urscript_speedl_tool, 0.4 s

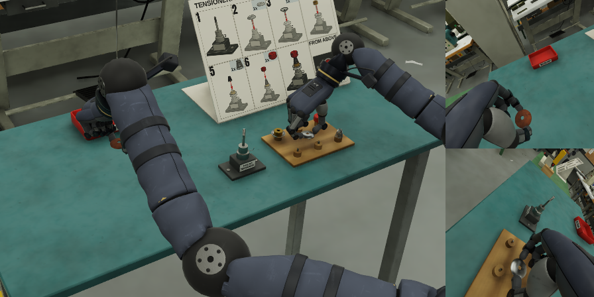R 212 824 1216, 0 100 0, -86 0 -50, 19, tips 16 20 107, 18 64 108, 6 44 68, -10 42 59, -22 40 54. L -175 669 960, 13 98 12, 67 1 -74, 16, tips 15 -25 124, 15 -68 125, 6 -45 64, -10 -42 58, -22 -42 52. Base. Camera 852, 1 58 82, 100 -3 0

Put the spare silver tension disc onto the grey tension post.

speedl(in_tool([0.000, 0.003, -0.013, 0.00, 0.00, 0.00]), a=5) # right
rq_move(214) # right
set_thumb([0.000, 0.000, 0.000]) # right
set_index([0.000, 0.000, 0.000]) # right
set_middle([0.000, 0.000, 0.000]) # right
set_ring([0.000, 0.000, 0.000]) # right
set_little([0.000, 0.000, 0.000]) # right
speedl(in_tool([0.000, 0.000, 0.000, 0.00, 0.00, 0.00]), a=5) # left
rq_move(251) # left
set_thumb([0.000, 0.000, 0.000]) # left
set_index([0.000, 0.000, 0.000]) # left
set_middle([0.000, 0.000, 0.000]) # left
set_ring([0.000, 0.000, 0.000]) # left
set_little([0.000, 0.000, 0.000]) # left
set_base([0.000, 0.000, 0.000])
